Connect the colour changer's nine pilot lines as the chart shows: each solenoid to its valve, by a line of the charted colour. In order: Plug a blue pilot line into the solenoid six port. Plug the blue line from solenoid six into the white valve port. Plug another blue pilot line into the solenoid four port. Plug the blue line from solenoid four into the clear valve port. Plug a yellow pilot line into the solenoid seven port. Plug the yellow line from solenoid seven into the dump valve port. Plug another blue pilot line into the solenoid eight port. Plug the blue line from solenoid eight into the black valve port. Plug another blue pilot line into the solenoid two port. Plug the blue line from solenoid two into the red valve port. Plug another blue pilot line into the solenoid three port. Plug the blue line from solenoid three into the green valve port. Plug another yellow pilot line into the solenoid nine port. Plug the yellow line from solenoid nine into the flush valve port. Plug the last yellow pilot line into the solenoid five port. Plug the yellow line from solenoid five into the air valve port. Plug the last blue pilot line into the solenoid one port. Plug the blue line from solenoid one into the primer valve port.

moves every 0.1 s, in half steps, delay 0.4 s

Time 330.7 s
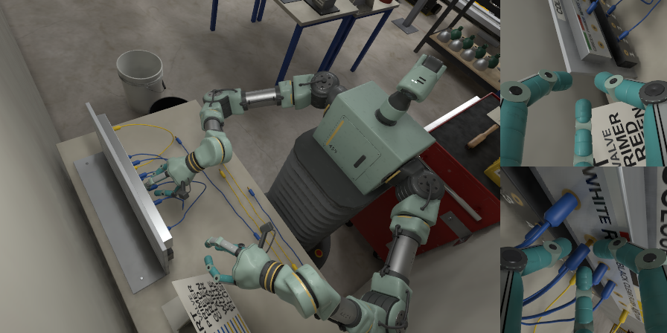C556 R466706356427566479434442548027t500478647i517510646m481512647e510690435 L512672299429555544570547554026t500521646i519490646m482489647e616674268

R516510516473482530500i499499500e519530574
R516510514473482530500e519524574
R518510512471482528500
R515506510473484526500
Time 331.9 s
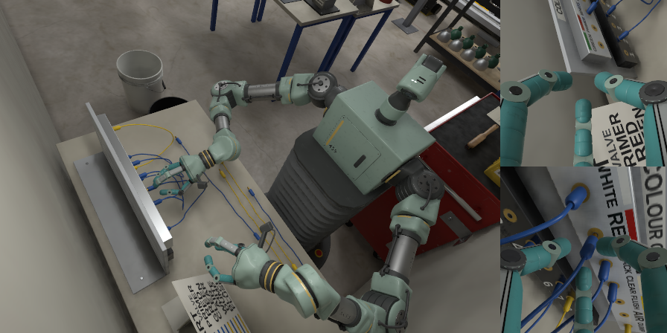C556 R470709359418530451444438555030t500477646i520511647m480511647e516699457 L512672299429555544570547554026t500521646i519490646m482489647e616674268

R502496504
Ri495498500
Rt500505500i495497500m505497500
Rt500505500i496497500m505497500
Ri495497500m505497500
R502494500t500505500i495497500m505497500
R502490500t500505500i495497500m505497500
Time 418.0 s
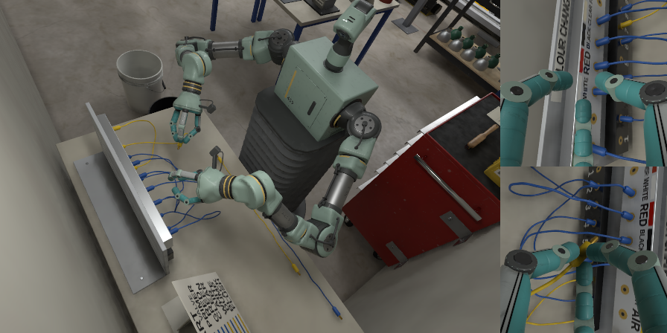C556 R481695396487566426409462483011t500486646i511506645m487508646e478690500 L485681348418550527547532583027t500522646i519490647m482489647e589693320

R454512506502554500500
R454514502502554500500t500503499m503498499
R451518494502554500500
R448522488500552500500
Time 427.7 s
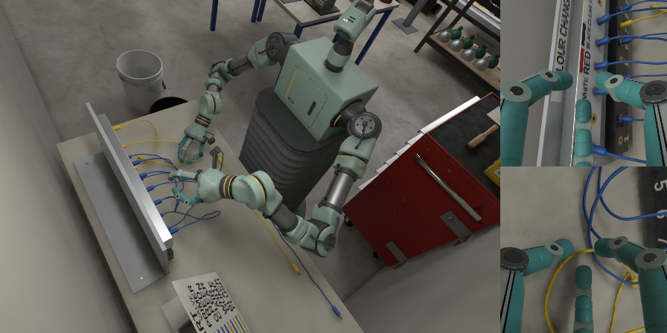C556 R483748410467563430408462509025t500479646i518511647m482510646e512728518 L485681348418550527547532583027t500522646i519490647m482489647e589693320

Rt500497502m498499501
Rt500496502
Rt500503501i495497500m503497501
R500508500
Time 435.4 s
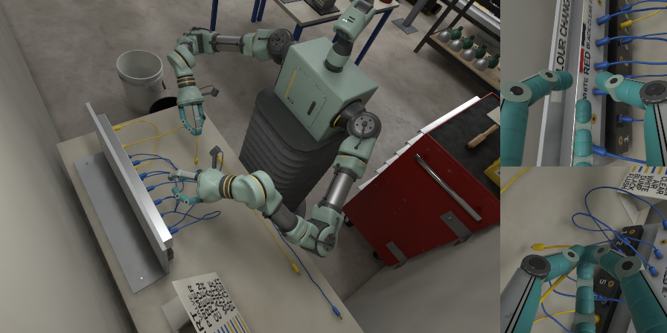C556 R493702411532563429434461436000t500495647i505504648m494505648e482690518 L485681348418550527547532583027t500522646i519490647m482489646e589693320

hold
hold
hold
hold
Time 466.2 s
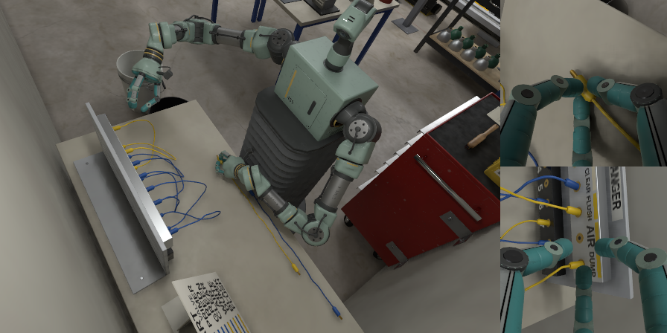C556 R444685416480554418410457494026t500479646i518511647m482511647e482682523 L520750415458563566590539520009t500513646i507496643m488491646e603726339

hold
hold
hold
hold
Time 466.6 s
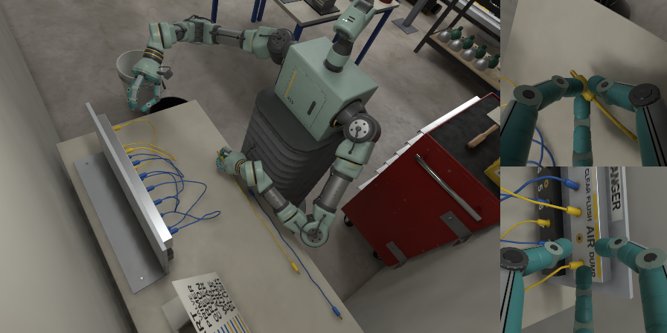C556 R445685416480554418410457494026t500479646i518511647m482511647e482682523 L520743416458563566590539520010t500513646i508495644m487491647e600723337

L498476498
L491456495
L474428487500494500500
L459414479498486502500
L446416474498472502500
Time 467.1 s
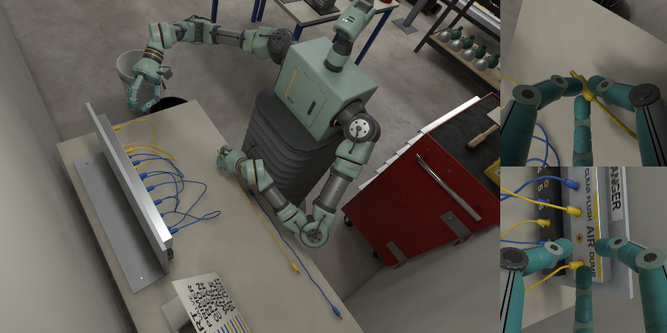C556 R444685416480554418410457494026t500479646i518511647m482511647e482682523 L521741415458563566590539520010t500513646i509495644m487491647e599722336

L440428473496460502500e452474502
L436442474496452502500
L436450474496448502500
L438456475496448502500
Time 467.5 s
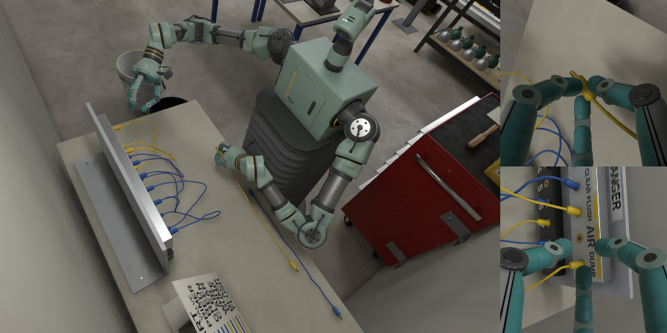C556 R444685416480554418410457494026t500479646i518511647m482511647e482682523 L517732414457563565589539522010t500513646i509495644m487491647e594717333

L440460475497448504500
L442462475496448502500
R504496500 L442466473496448502500
L440472471494446503500
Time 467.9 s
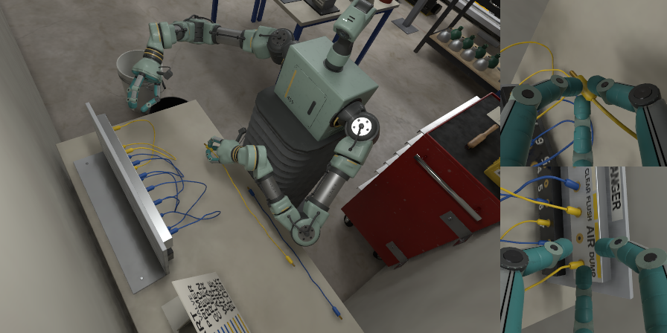C556 R444685416480554418410457494026t500479646i518511647m482511647e482682523 L507722409443564552582540541010t500513646i509495644m487491647e586713334

L438480469494448501500
L438490469494448501500
L439500467496448500500
L443510465496448500500
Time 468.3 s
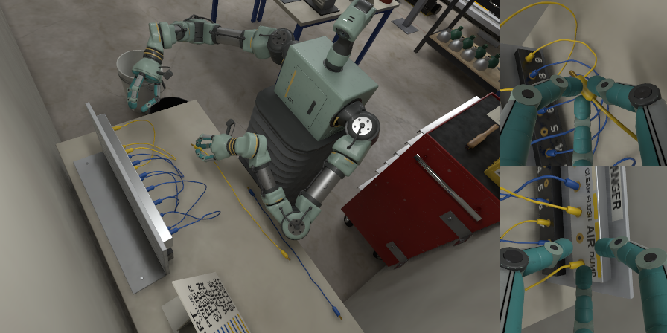C556 R444685416480554418410457494026t500479646i518511647m482511647e482682523 L495716404429564529565542564010t500513646i509495644m487491647e576711340

L447520462496446500500
L451526460494448499500
L455532459494448499500t500496498i499500500m505505498
L458534457494448499500m504504498
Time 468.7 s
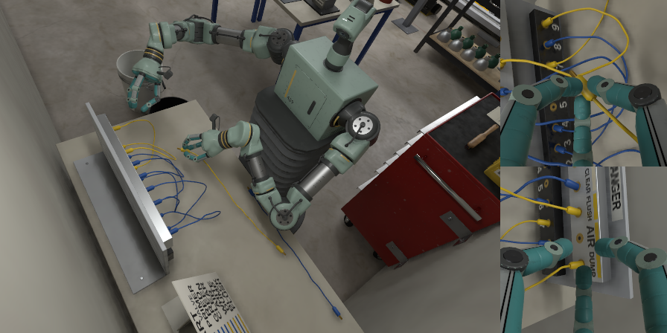C556 R445685416480554418410457494026t500479646i518511647m482511647e482682523 L486715399424564509547544576010t500513646i509495644m487491647e569710346

L460538455496448499500m505505498
L462538450496448499500t500495498i499501499m505506497
L461538446496448499500i498501499m506506497
L460540436496454499500i498502499m507506496e476502547
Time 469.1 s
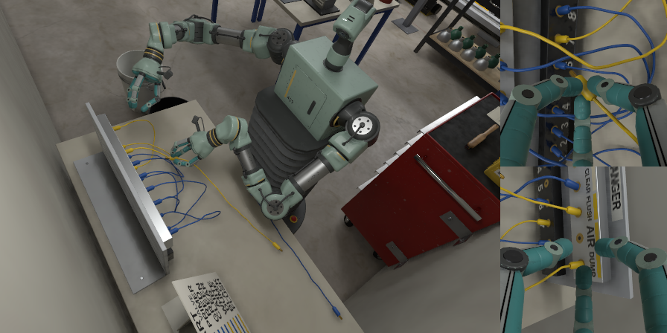C556 R445685416480554418410457494026t500479646i518511647m482511647e482682523 L477719392425565486524546585010t500513646i509495644m487491647e564713355

L461544430498462498500
L468540433498476498500
L475530447
L486516466
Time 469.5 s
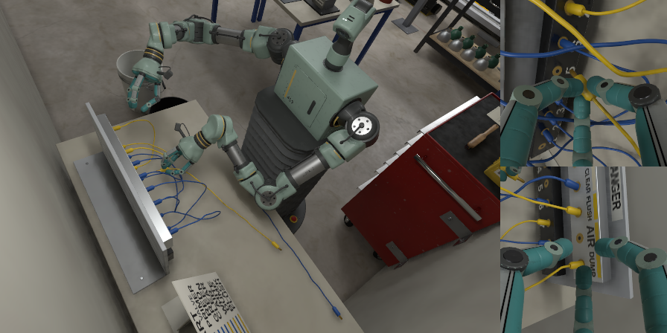C556 R445685416480554418410457494026t500479646i518511647m482511647e482682523 L470726384433565464500548588009t500512646i507496644m487491647e560715364

Lt500497499i501499501m504505498
L501500494500500502500i502499501
hold
hold
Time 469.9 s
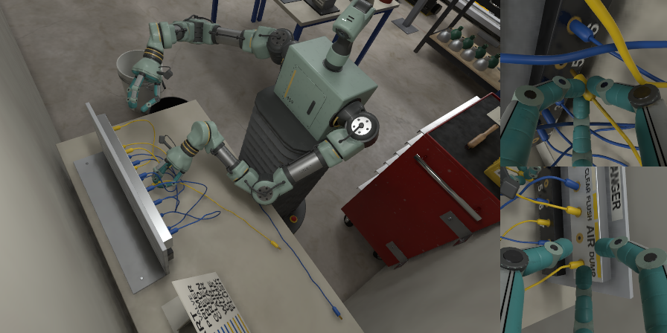C556 R444685416480554418410457494026t500479646i518511647m482511647e482682523 L464732374441565452485549586007t500512646i506497644m488490647e557714367

hold
hold
hold
hold
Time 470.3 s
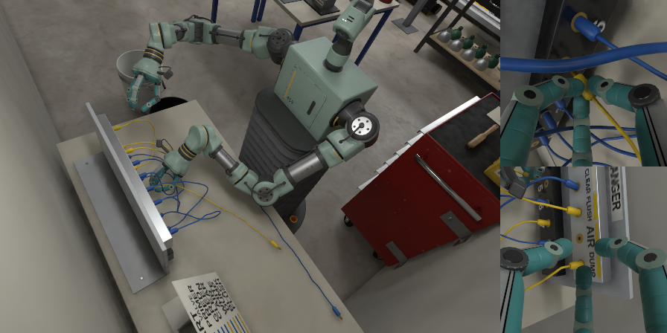C556 R445685416480554418410457494026t500479646i518511647m482511647e482682523 L463734371441565452485549586009t500513647i508496644m488490647e557714366

hold
hold
hold
hold
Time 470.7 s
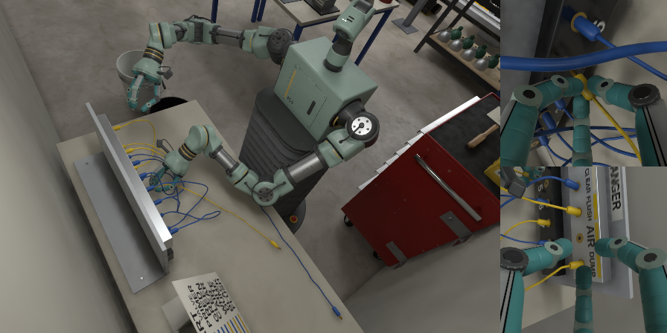C556 R445685416480554418410457494026t500479646i518511647m482511647e482682523 L463734371441565452485549586009t500513647i508496645m488490647e557714366

hold
hold
L500494498503498496500
L496492497505496491500
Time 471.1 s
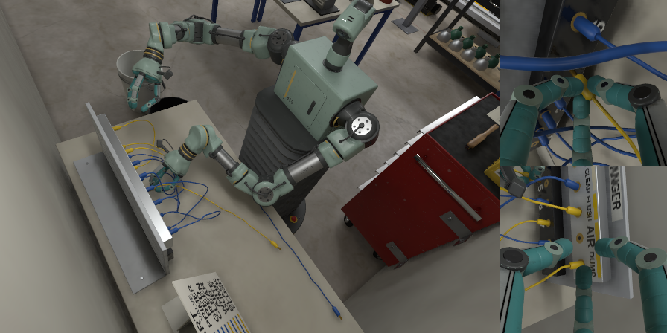C556 R445685416480554418410457494026t500479646i518511647m482511647e482682523 L464734371441565452485549586009t500513647i508496645m488490647e557714366

L494490497507496491500
L496490499507496491500
L498494498
hold
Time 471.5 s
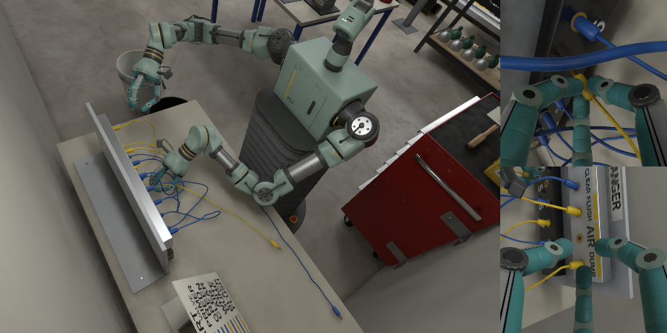C556 R445685416480554418410457494026t500479646i518511647m482511647e482682523 L463734371441565452485549586009t500513647i508496645m488490647e557714366

hold
hold
L497496494
L491496489
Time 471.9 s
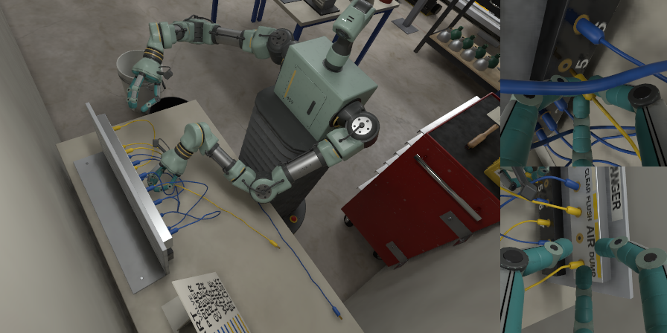C556 R444685416480554418410457494026t500479646i518511647m482511647e482682523 L462733371446570453485547587009t500513647i508496645m488490647e555712368

L490496487
L493498489
L499500492
L499500494
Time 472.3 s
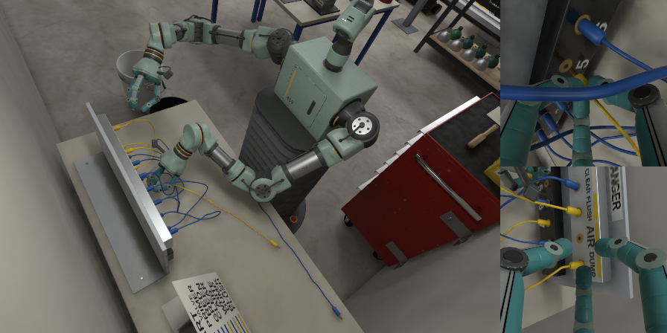C556 R445685416480554418410457494026t500479646i518511647m482511647e482682523 L462733370446570453485547587009t500513647i508496645m488490647e555711368

L501498494
hold
L501496496
hold
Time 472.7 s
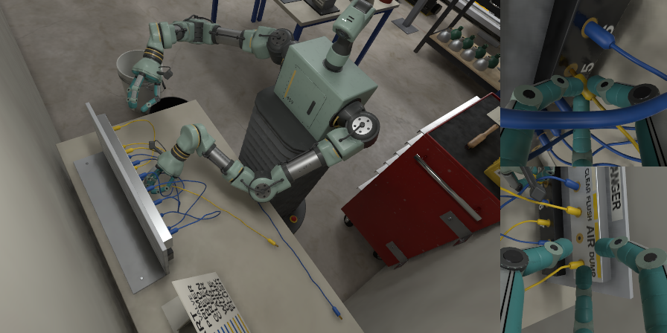C556 R444685416480554418410457494026t500479646i518511647m482511647e482682523 L460733369446570453485547587009t500513647i508496645m488490647e554710368

L502496498500498500500
hold
hold
hold
L502498500
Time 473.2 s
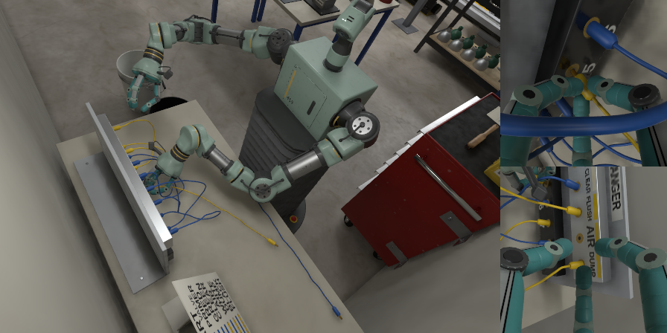C556 R445685416480554418410457494026t500479646i518511647m482511647e482682523 L460733368446570453485547587009t500513647i508496645m488490647e554710367

L500500502
L498500500
L496500499
hold
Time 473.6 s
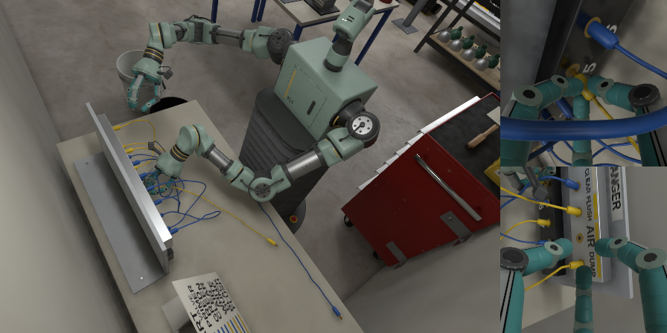C556 R445685416480554418410457494026t500479646i518511647m482511647e482682523 L460733368447570453485547587009t500513647i508496645m488490647e553710368

hold
hold
hold
hold
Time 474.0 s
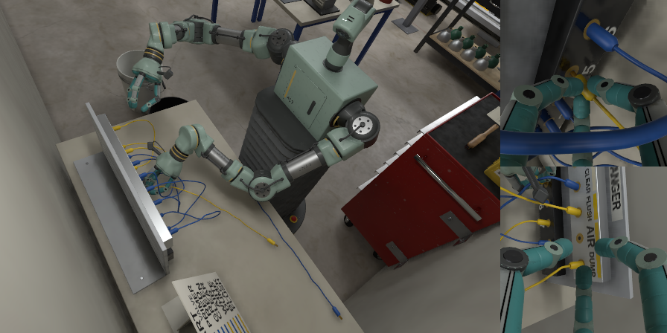C556 R445685416480554418410457494026t500479646i518511647m482511647e482682523 L459733368447570453485547587009t500513647i508496645m488491647e553709368

Lt500500499i503498501m502503498
L500498498t500506500i508495502m496500499
Lt500509500i511493502m493498500
Lt500509500m493497500
Lm494497500
Lt500502500m497498500
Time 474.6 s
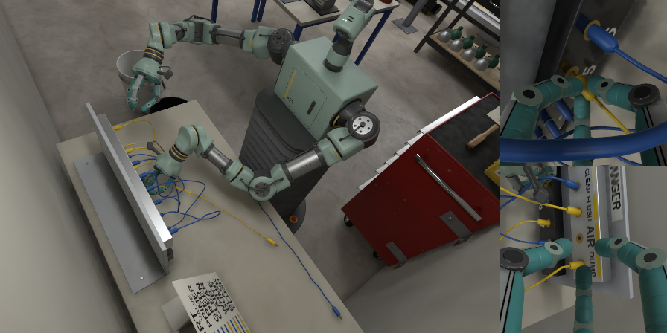C556 R445685416480554418410457494026t500479646i518511647m482511647e482682523 L459734368447570453485547587010t500513647i509495645m488491647e553709368

L504496500
L504498500498500502500
L508502501491502511500e510506487
L514508502483504522500
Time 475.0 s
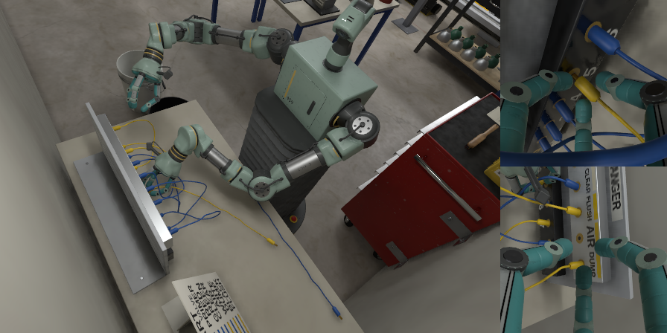C556 R444685416480554418410457494026t500479646i518511647m482511647e482682523 L458734368447570453484547587028t500523647i519489647m481489647e553709368

L519514504476504531500
L521516503474506535500e544546484
L521518505474506537500e548552494
L521516505476506537500e548552500
